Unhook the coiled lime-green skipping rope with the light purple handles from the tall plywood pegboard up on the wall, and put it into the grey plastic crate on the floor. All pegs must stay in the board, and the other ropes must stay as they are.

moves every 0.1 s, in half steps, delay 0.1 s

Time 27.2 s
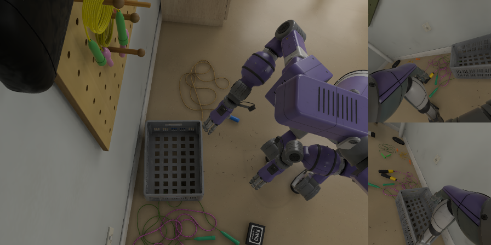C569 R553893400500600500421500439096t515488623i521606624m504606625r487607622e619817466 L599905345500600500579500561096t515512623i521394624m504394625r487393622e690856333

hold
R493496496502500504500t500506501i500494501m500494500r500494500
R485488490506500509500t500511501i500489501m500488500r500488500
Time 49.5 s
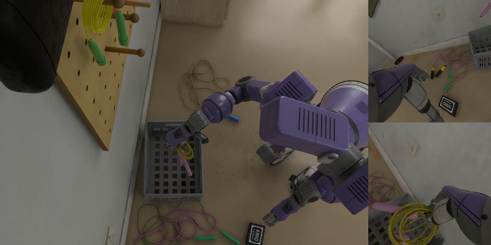C569 R505901378500600500406500467000t515542625i522551626m504551626r487547622e584870433 L613915307500600500579500561096t515512623i521394624m504394625r487393622e707870329

R500532500e502522504 L500532500e496516533
R502524501e501518506 L502524501e495512535
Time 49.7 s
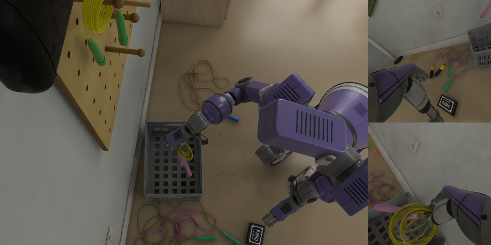C569 R505906378500600500406500467000t515542625i522551626m504551626r487547622e584874433 L613920306500600500579500561096t515512623i521394624m504394625r487393622e706872334

R502512501e501510506 L500514500e495504530
Re501502503 L500504500
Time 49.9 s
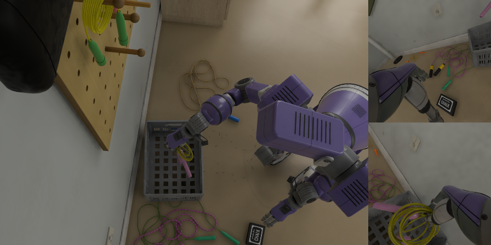C569 R505908378500600500406500467000t515542625i522551626m504551626r487547622e584875434 L613922307500600500580500561096t515512623i521394624m504394625r487393622e706873336

hold
R500502500
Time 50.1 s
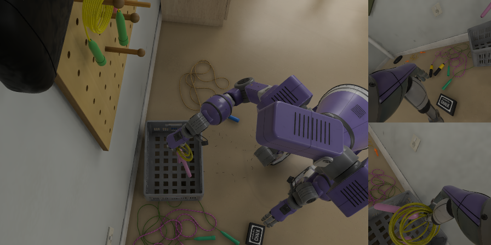C569 R505908378500600500406500467000t515542625i522551626m504551626r487547622e584876434 L613923307500600500579500561096t515512623i521394624m504394625r487393622e705873338

hold
hold
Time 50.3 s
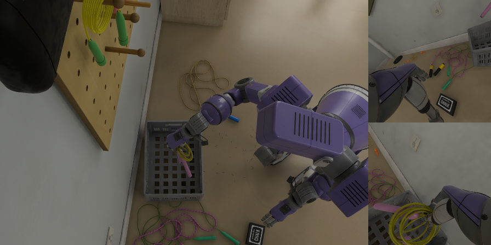C569 R505909378500600500406500467000t515542625i522551626m504551626r487547622e584876434 L613923307500600500579500561096t515512623i521394624m504394625r487393622e705873338

hold
hold
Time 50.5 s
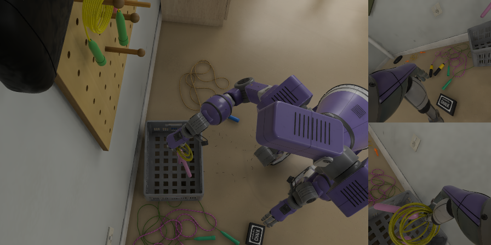C569 R505909378500600500406500467000t515542625i522551626m504551626r487547622e584876434 L613923307500600500579500561096t515512623i521394624m504394625r487393622e705873338

hold
hold
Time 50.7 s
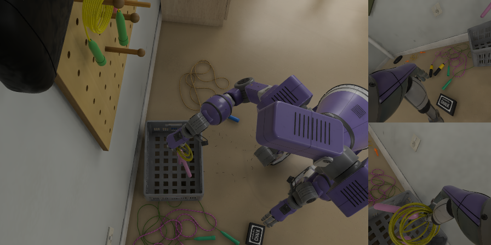C569 R505909378500600500406500467000t515542625i522551626m504551626r487547622e584876434 L613923307500600500579500561096t515512623i521394624m504394625r487393622e705873338

R500502500
R500516500498500499500
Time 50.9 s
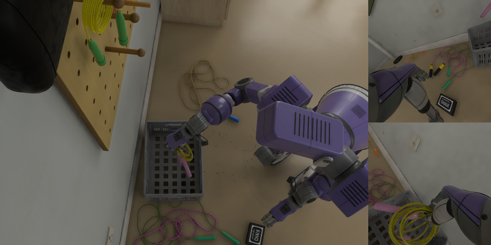C569 R505909378500600500406500467000t515542625i522551626m504551626r487547622e584876434 L613923307500600500579500561096t515512623i521394624m504394625r487393622e705873338

R500534500
R502554501
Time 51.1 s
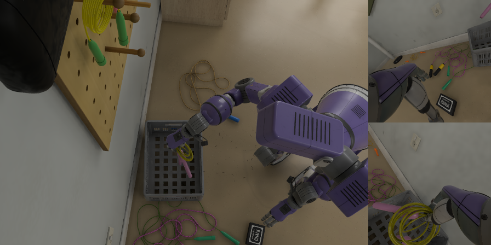C569 R505911378501600500406500467000t515542625i522551626m504551626r487547622e584876434 L613923307500600500579500561096t515512623i521394624m504394625r487393622e705873338

R502570504
R505584508
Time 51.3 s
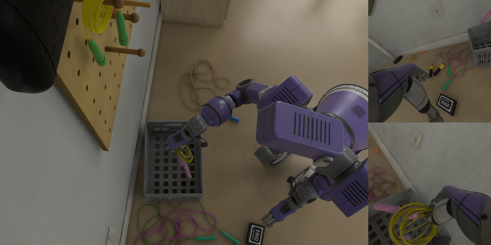C569 R505918378501600500406501467000t515542625i522551626m504551626r487548622e586877433 L613923307500600500579500561096t515512623i521394624m504394625r487393622e705873338

R505590510
R508590517
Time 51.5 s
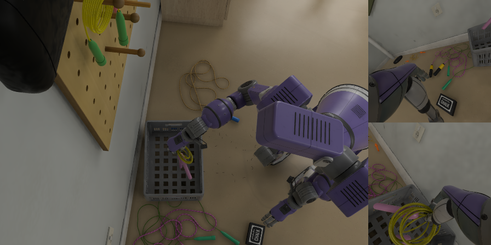C569 R506929379501600500406501467000t515542625i522551626m504551626r487548622e589879431 L613923307500600500579500561096t515512623i521394624m504394625r487393622e705873338

R510586525
R513580529
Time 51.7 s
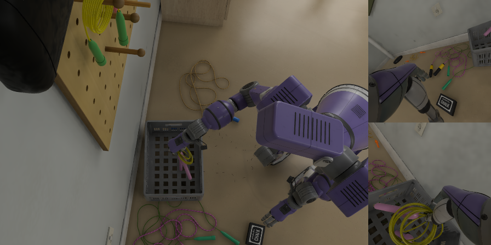C569 R507939382501600500406501467000t515542625i522551626m504551626r487548622e592880431 L613923307500600500579500561096t515512623i521394624m504394625r487393622e705873338

R513578532
R512578533
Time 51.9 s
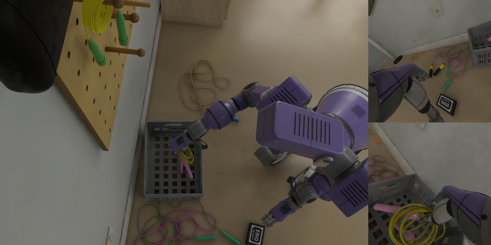C569 R508945384501600500406501467000t515542625i522551626m504551626r487548622e592880430 L613923307500600500579500561096t515512623i521394624m504394625r487393622e705873338

R514580535
R514580535
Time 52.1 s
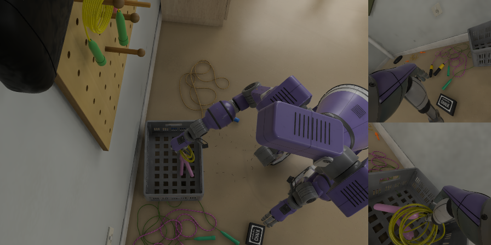C569 R510956389501600500406501467000t515542625i522551626m504551626r487548622e593880430 L613923307500600500579500561096t515512623i521394624m504394625r487393622e705873338

R512578533
R510576532
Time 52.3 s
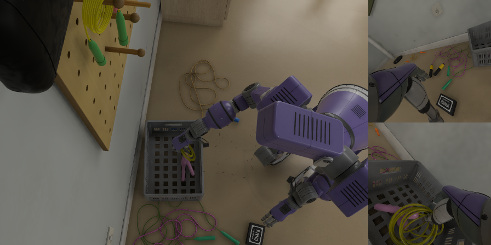C569 R511963392501600500406501467000t515542625i522551626m504551626r487548622e593880430 L613923307500600500579500561096t515512623i521394624m504394625r487393622e705873338

R507574530
R499566521
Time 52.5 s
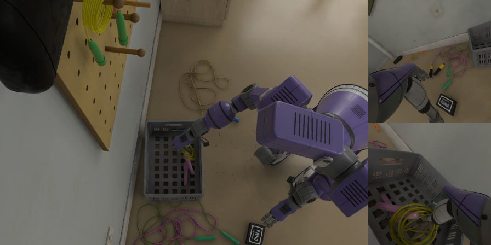C569 R512973396501600499406500467000t515542625i522551626m504551626r487548622e590881428 L613923307500600500579500561096t515512623i521394624m504394625r487393622e705873338

R493560512
R486552500
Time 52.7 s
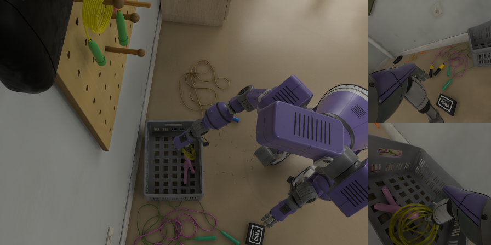C569 R511978397501600500406500467000t515542625i522551626m504551626r487548622e587881426 L613923307500600500579500561096t515512623i521394624m504394625r487393622e705873338

R480544495
R480534495500500500500
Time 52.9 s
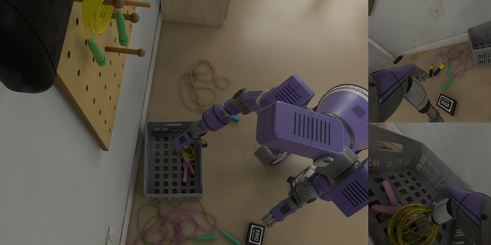C569 R510984397500600499406500467000t515542625i522551626m504551626r487547622e581881423 L613923307500600500579500561096t515512623i521394624m504394625r487393622e705873338

R483528497
R486518503
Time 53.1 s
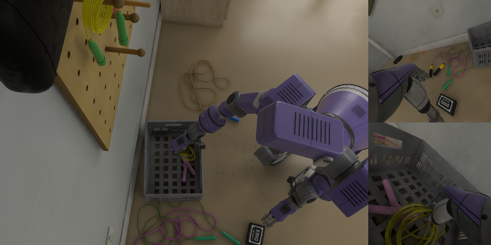C569 R508987396500600499406500467000t515542625i522551626m504550626r487547622e574880419 L613923307500600500579500561096t515512623i521394624m504394625r487393622e705873338

R490506505
R499502502
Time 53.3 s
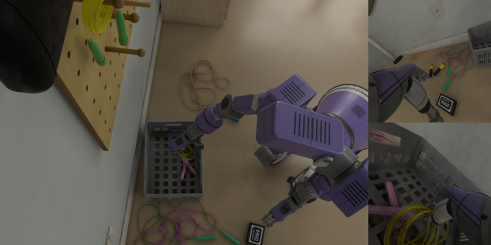C569 R506989397500600500406500467000t515542625i522551626m504550626r487547622e568879415 L613923307500600500579500561096t515512623i521394624m504394625r487393622e705873338

hold
hold
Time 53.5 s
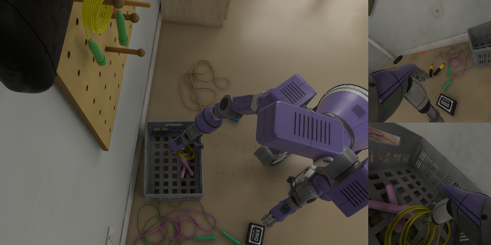C569 R506989397500600499406500467000t515542625i522551626m504550626r487547622e567878415 L613923307500600500579500561096t515512623i521394624m504394625r487393622e705873338

hold
hold
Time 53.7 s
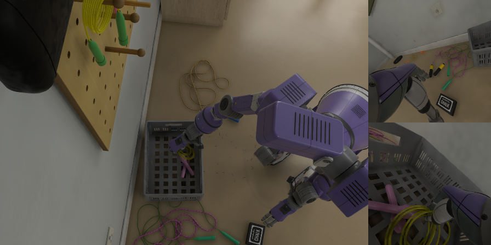C569 R506989397500600499406500467000t515542625i522551626m504550626r487547622e567878415 L613923307500600500579500561096t515512623i521394624m504394625r487393622e705873338

hold
Rt505537480m501490494
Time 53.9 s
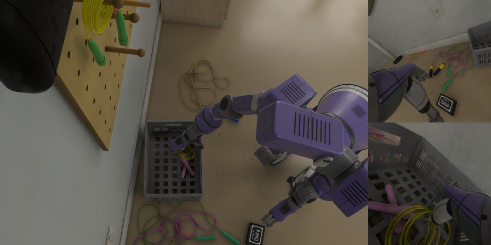C569 R506989397500600499406500467000t515542625i522551626m504550626r487547622e567878415 L613923307500600500579500561096t515512623i521394624m504394625r487393622e705873338

Rt503523490i498491496m500501498r499510502
Rt501488501i500519502m500525502r498526503
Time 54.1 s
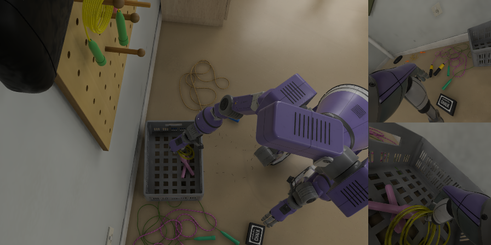C569 R506989397500600499406500467000t515542625i522552626m504551625r487549622e567878415 L613923307500600500579500561096t515512623i521394624m504394625r487393622e705873338

Rt500459501i499536501m500542501r497543500
Rt502455501i499539499m501538501r500536498
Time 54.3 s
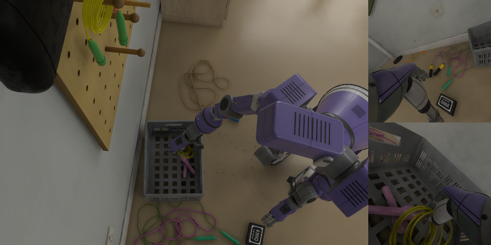C569 R506989397501600499406500467026t515530626i522572628m504570627r485574625e567878415 L613923307500600500579500561096t515512623i521394624m504394625r487393622e705873338

Rt500466498i497531495m501528498r503521497
Rt500487498i498519495m501520496r503509498
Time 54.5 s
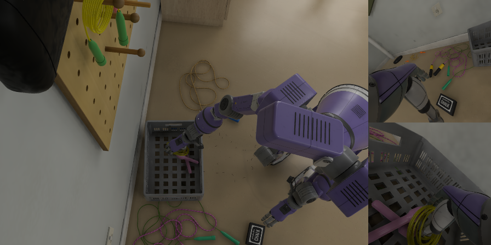C569 R506989397500600499406500467070t515505626i522591627m504589627r485591623e567878415 L613923307500600500579500561096t515512623i521394624m504394625r487393622e705873338

Ri498512496m501514496
hold
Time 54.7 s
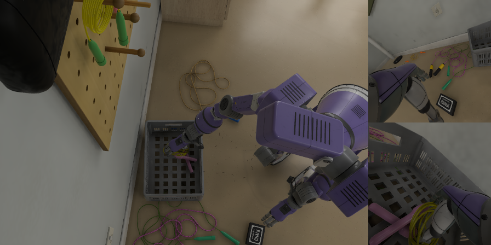C569 R506989397500600499406500467089t515498625i521603623m504601624r487595622e567878415 L613923307500600500579500561096t515512623i521394624m504394625r487393622e705873338

Rt500502500i499493502m500499501r500497500
Rt500508501i500486504m500492503r500495500
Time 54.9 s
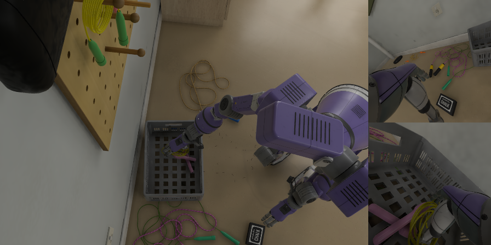C569 R506989397500600499406500467093t515498625i521607622m504605623r488596621e567878415 L613923307500600500579500561096t515512623i521394624m504394625r487393622e705873338

Rt501513501i500483504m500491502
Rm500495501
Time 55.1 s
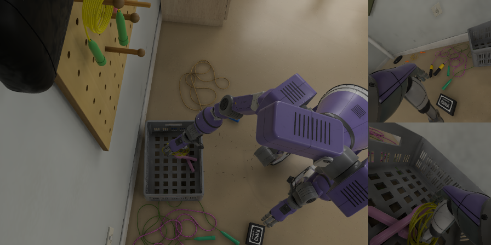C569 R506989397500600499406500467080t515503625i521598625m504597625r488593621e567878415 L613923307500600500579500561096t515512623i521394624m504394625r487393622e705873338

R501498498t500503500m500499500r500498500
R501494498i500495500m500499500r500496500
